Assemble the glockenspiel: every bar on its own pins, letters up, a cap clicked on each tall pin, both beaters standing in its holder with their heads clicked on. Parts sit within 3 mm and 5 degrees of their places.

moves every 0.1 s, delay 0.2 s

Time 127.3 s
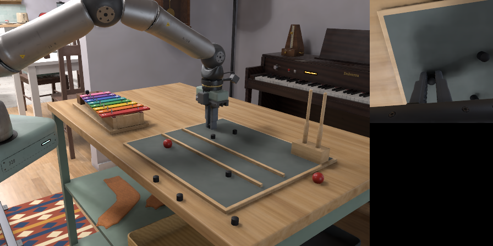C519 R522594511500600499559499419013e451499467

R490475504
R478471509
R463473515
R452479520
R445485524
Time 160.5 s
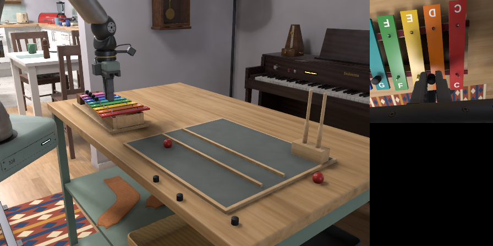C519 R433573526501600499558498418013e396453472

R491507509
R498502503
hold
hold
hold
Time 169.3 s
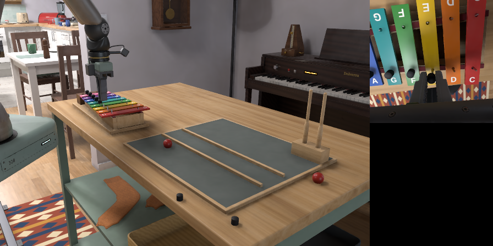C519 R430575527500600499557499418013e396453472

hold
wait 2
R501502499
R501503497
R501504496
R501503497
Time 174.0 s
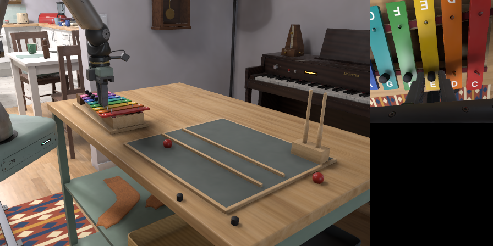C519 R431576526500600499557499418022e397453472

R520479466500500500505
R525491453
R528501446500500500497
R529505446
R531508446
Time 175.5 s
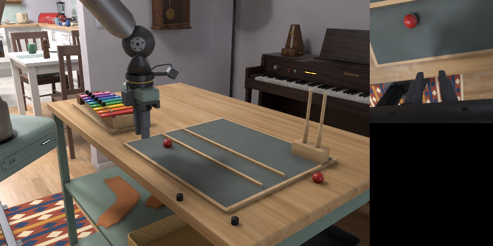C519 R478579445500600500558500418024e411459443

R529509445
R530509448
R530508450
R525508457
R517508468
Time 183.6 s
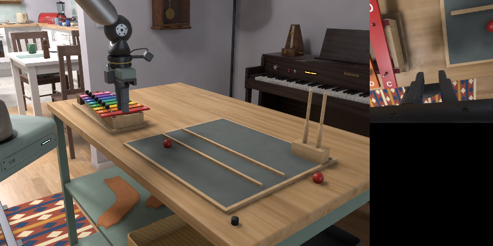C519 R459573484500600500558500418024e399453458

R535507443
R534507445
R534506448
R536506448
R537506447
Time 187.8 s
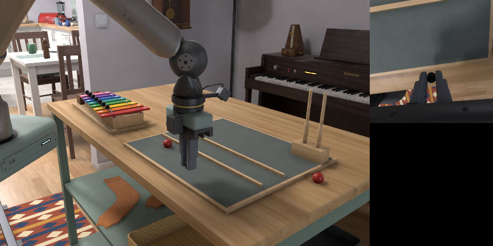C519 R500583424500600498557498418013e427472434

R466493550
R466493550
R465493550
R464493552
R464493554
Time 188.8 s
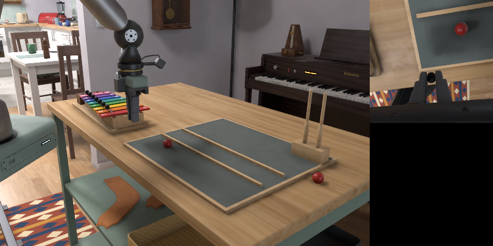C519 R461575481500600498557498418013e400453459

R466496550
R469497546
R478502535
R487507523
R494506511
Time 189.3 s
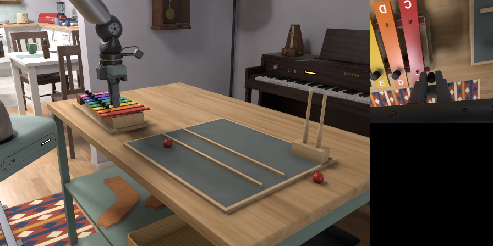C519 R444573507501600499557498418013e393451466

R498502503
hold
hold
hold
R499501499
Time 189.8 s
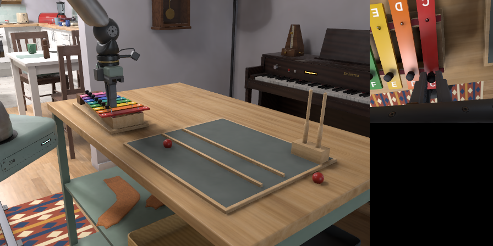C519 R442575510500600499557499418013e395452467

R498503498
R498504498
R499505499
R499505499
R499505499
R500506499
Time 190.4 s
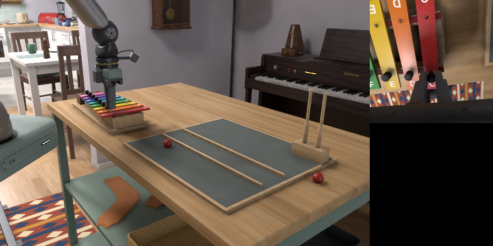C519 R441577509500600499557499418013e396452467

R499507499
R499506499
R499506499
R500500499
hold
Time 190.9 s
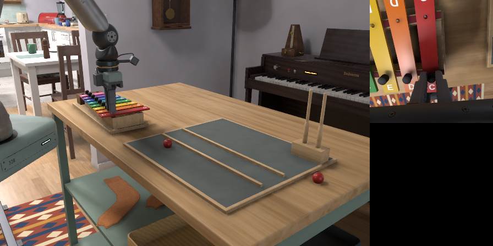C519 R441579509501600499557499418013e397453468

hold
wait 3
R499500499500500500515
R499500499500500500509
hold
hold
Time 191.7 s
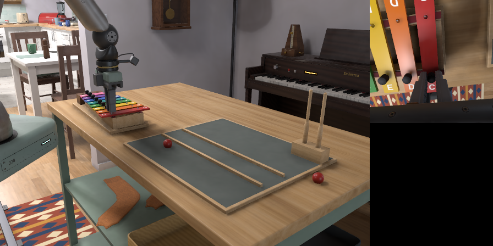C519 R441579509500600499557499418027e397453468

R501494500
R501486501
R501485501
hold
hold
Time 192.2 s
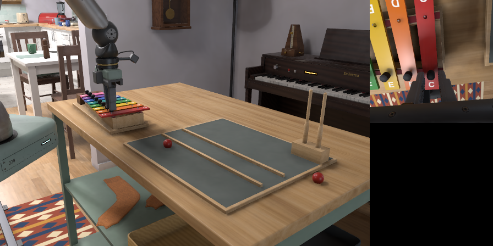C519 R441575509500600499557499418022e393451467

hold
R500498500
R500491500e500491500
R500483500e501482500
R500478500e500478500
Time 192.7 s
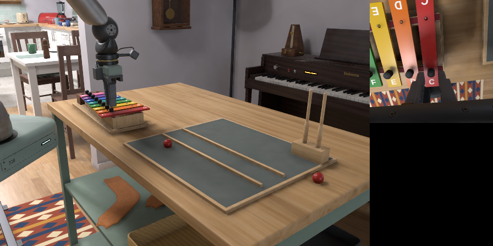C519 R442573509500600499557499418022e393450467

R500475500e497478499
R500476500e497479499
R499480500e500480500
R500485500e504481501
R500493500e506488502
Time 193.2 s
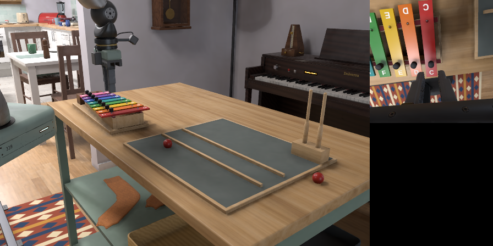C519 R442560509500600499557499418022e392438466

Re503497501
R500500500
hold
hold
R508505491501500498514
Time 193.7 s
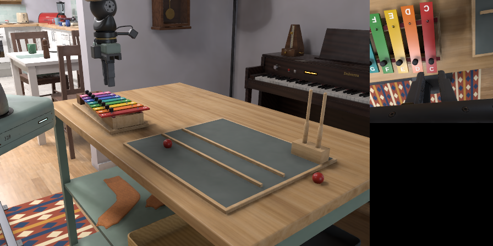C519 R442558509500600499557499418022e393435467

R517512481503500496500
R527519472506500492500
R534523468508500488500
R538524465510500485500
R541523465511500482500
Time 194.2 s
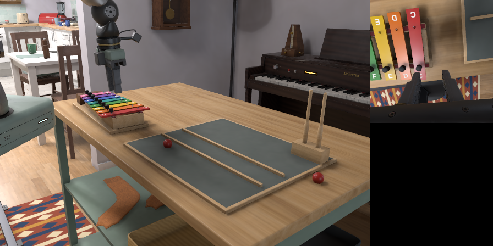C519 R451564500510599506557499418036e399436463

R540523464511500481500
R538524463511500482500
R537523462511500484500
R534521463509500486500
R527517470507500489500
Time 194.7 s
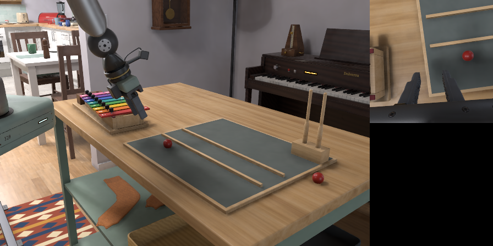C519 R473577480539588526557499418036e417447439

R520512480504500493500
R511506489
hold
hold
hold
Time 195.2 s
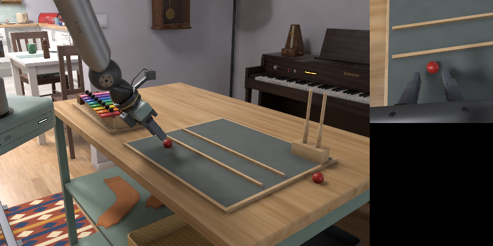C519 R484584468551579533557498418036e423457424

R506507504501501500500
R511514507
R512517508
R510514508
R507509505
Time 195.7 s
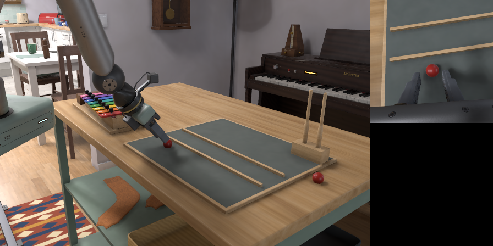C519 R487588470551579534556499417036e429461425

R504505502500500500464
R501502500
R500501500
hold
hold
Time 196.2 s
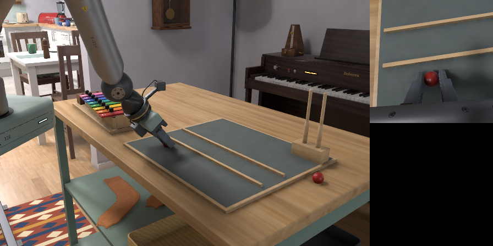C519 R490592472551579534556499417024e432464427

hold
R500491500
R501481500
R505469500500501500500
R511460499500503500500
R523456496500505500500
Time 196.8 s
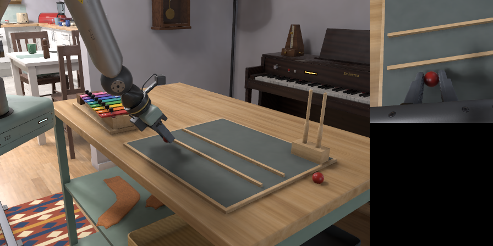C519 R491584472551579533556499417024e426458427

R536457494500507500500
R546464491500509500500
R550472490500509500500
R554478489500509499500
R558481490500510499500
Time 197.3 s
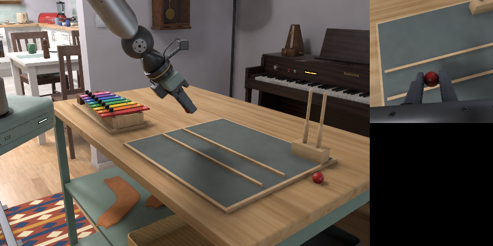C519 R511563468555580526544499410024e420451431

R559483492500511500500
R559484493500511500500
R558485493499510499500
R558486493499510499500
R558486492499510499500
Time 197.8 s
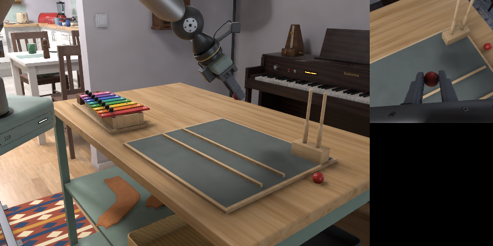C519 R544553464559579515525499403024e433459441

R557485490499509499500
R553486491500507500500
R549489492500506500500
R542492493500504499500
R533496497500503499500
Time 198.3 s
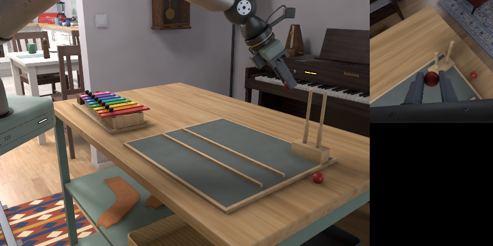C519 R574545460560580505510499401024e450480450

R521499498
R509500500
hold
hold
hold
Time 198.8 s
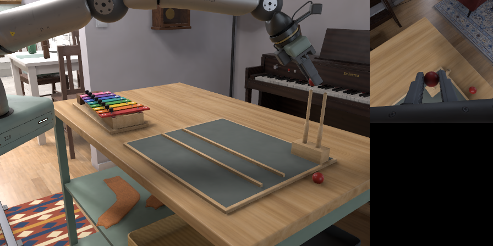C519 R583544459561579504508499400024e457496453

R499501500
R498503500
R497505500
R497505500
R498503500
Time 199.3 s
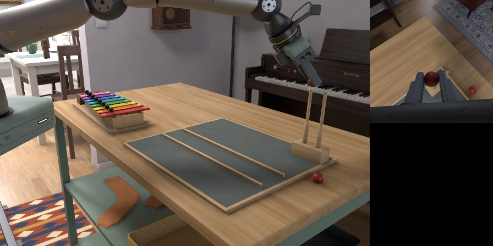C519 R583546459561579504508499400024e457494453

hold
R500503499
R500505499
R500506500
R500506500
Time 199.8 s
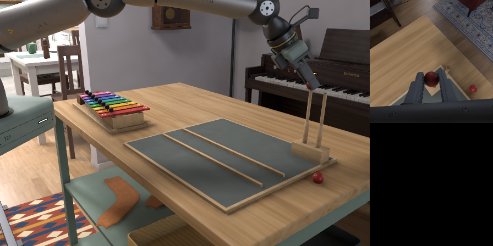C519 R582547459561579504508499400024e456493452

R500507500
R500508500
R500509500
R500511500
R500513501
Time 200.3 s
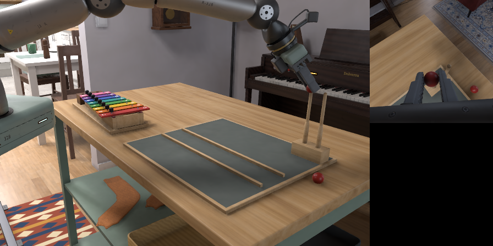C519 R582549459562579504508499400024e456493452

R501499500500500500500
R500497500500500501500
hold
hold
hold
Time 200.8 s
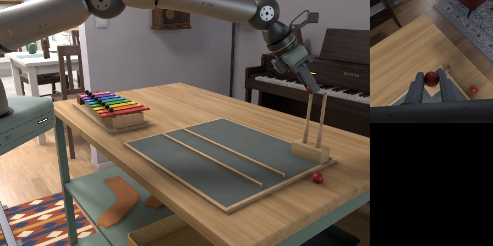C519 R582549459561579504508499400024e457494452

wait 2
R499491501
R499481501
R499474501
R498472501
R488467507
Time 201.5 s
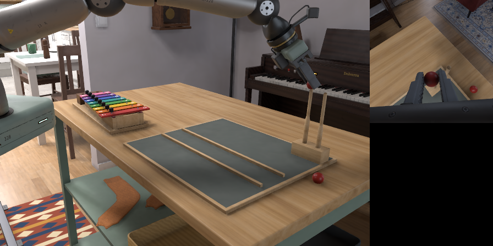C519 R582544459561579504508499400024e456492453

R476465516
R463474526499500501500
R455487534
R451494538
R450498538
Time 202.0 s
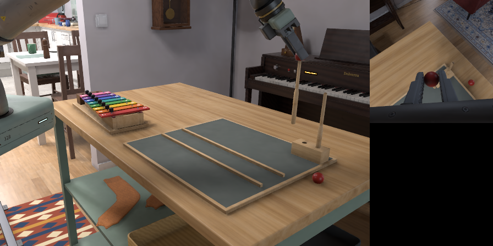C519 R570528468561579503508498400024e442467456

R451502538
R451504538
R451504537
R452503537
R452503537
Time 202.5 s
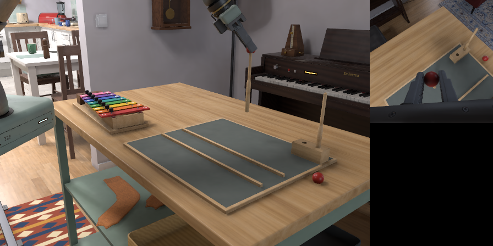C519 R542528489561579503508498400024e422449468

R451503536
R452504535
R453503536
R453502537500500500500
R450500537
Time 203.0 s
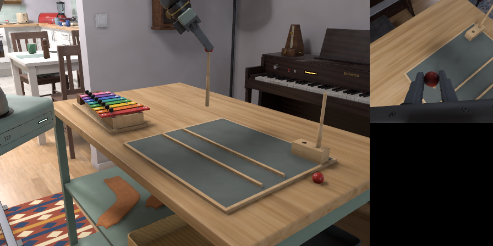C519 R514530509561579503508498400024e403440478

R449500537
R449501537
R448502536
R448501535
R451499536
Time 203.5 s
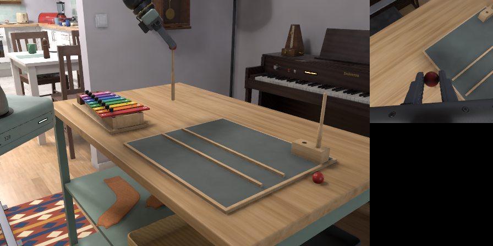C519 R486530529561579503508498400024e387436481

R454499538
R454501540
R454503539
R453503537
R451503536
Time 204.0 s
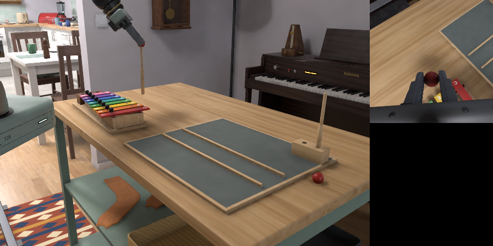C519 R458530550561579503508498400024e379436485

R450503536
R450502537
R451502537
R451502537
R451503537
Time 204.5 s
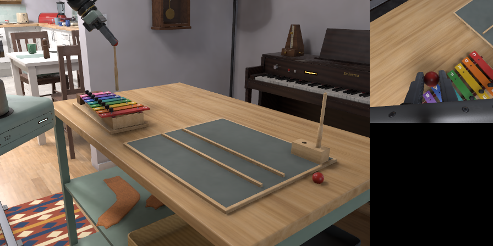C519 R430531570561579503508498400024e374439495

R454504534
R466508525
R479511515
R491507507
hold
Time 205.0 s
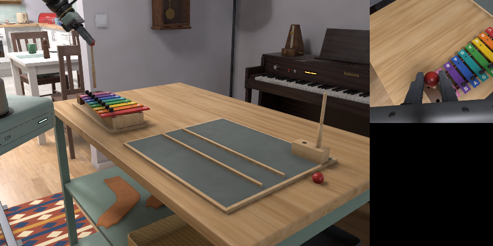C519 R407534587561579503507498400024e369444506

R501500500
hold
hold
hold
R500505500500500500504
R500510499
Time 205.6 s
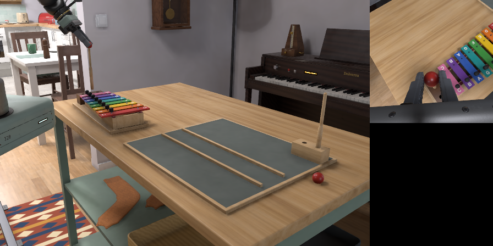C519 R406535588561579503508498400024e369445507

R500510499
R500507499500500501500
R500504499500500506500
R499504499499500512500
R499505500499500515500
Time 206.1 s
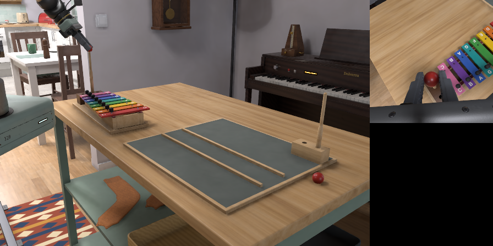C519 R406539588560580503508499400025e370445508

R498505500499500515500
R498505500499500515500
R499506500499500516500
R499506500499500516500
R499506499499500515500
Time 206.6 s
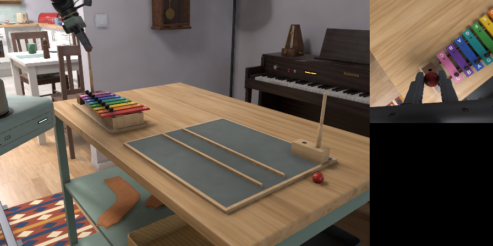C519 R405539588537593502508499400025e377444506

R499505500499500515500
R499505500498500515500
R499505500498500515500
R498505500499499515500
R499504500
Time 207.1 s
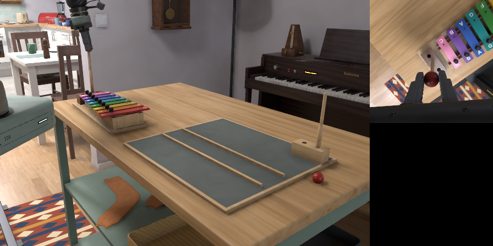C519 R405540588510599500508499400025e386446505

R500504499500500503500
hold
R499504500499500501500
hold
hold
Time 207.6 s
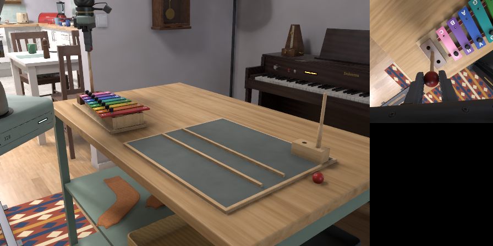C519 R405540588500600500509500400024e389447505

R501500499500500500490
R503497500
R509496505500500498500
R514497509500500496500
R510499506
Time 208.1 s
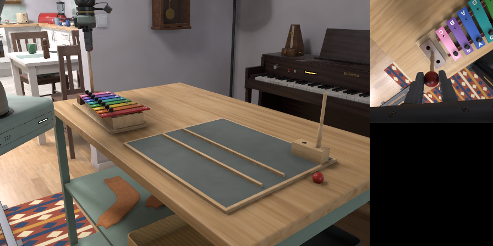C519 R406539588500600500508500400024e389447506

R504499502
hold
hold
hold
R497499501
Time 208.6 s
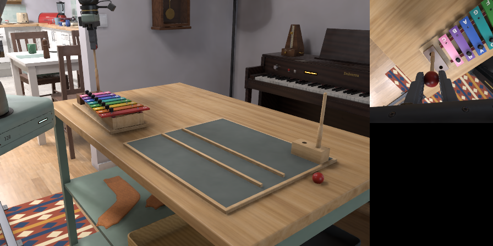C519 R409539590503600500508500400024e390448507

R495498503
R496498503
R499500501500500501500
R500500500
hold
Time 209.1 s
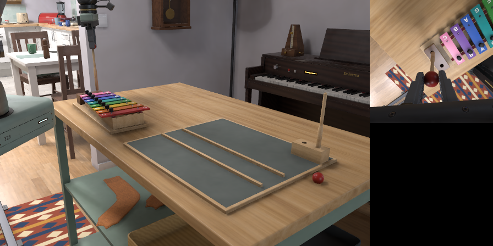C519 R408538591502600500508500400024e390448508

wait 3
R500501500
R501502501501500500500
R501503501
R500504501
R499505501
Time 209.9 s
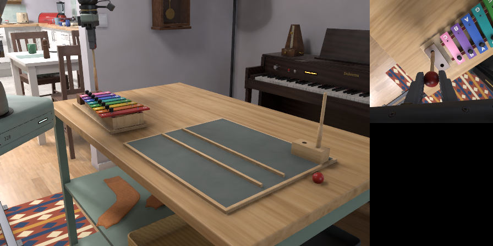C519 R408539591502600501508501400024e390448508

R500505500
R500505500
R500505500
R500506500
R500506500500500499500
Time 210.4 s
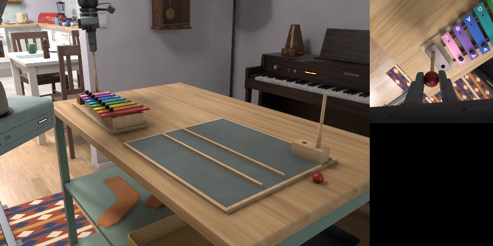C519 R408541592502600501508501400024e390449509

R500506500500500498500
R500505500500500497500
R501505500500500497500
R501505500499500497500
R501505499499500497500
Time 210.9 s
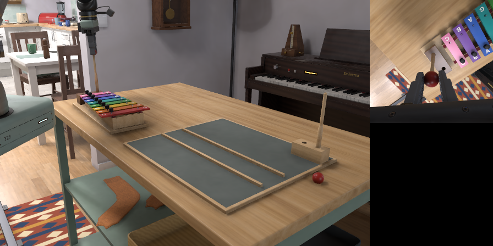C519 R408545592505600501508500400024e389450510

R500505500
R501505500500500499500
R501506500500500499500
R500506499
R499505500
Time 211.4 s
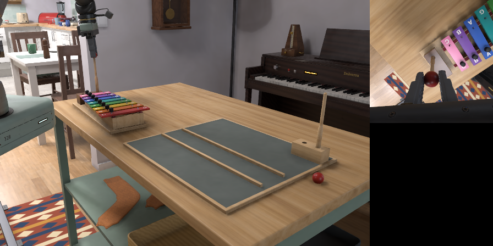C519 R408547592509600500508499400024e388450511

R499505500
R500504500
R500500500
hold
hold
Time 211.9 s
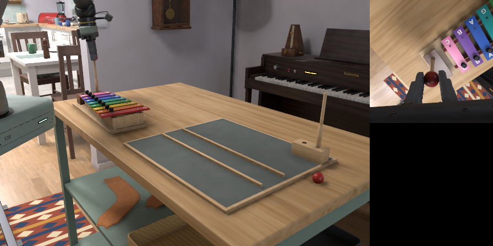C519 R408549591509600500509499400024e388451511

hold
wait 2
R500500500500500500515
R500500500500500500512
hold
hold
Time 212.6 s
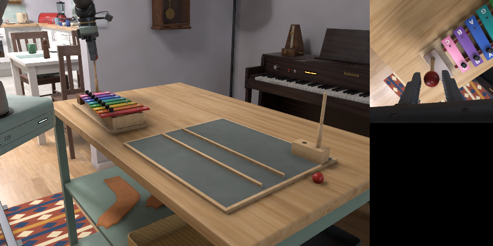C519 R408549592509600500508499400039e388451512

hold
R500490500
R500479499
R511478487500500499500
R525486471500501498500
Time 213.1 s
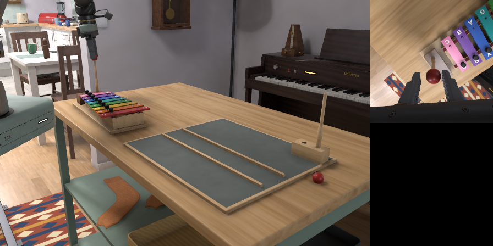C519 R408545591509600500508499400036e388449510

R537496459500501497500
R542505455500501497500
R545511454500501496500
R548513454500501495500
R547513455500502495500
